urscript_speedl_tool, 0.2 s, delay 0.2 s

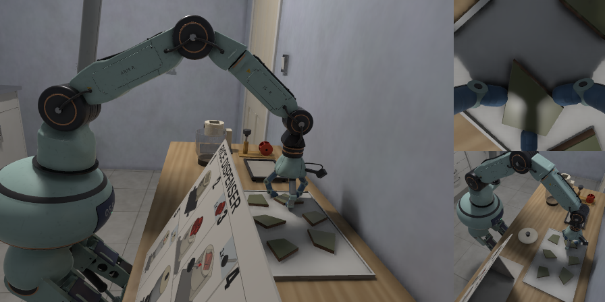R 209 413 793, 1 100 0, -86 1 -50, 50, tips 0 -32 133, 29 17 133, -29 16 133. Base. Camera 419, 2 32 95, 100 -7 0

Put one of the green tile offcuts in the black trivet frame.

speedl(in_tool([0.004, 0.003, -0.049, 0.00, 0.00, 0.00]), a=5)
rq_move(193)
set_thumb([0.000, 0.000, 0.000])
set_index([0.000, 0.000, 0.000])
set_middle([0.000, 0.000, 0.000])
set_base([0.000, 0.000, 0.00])
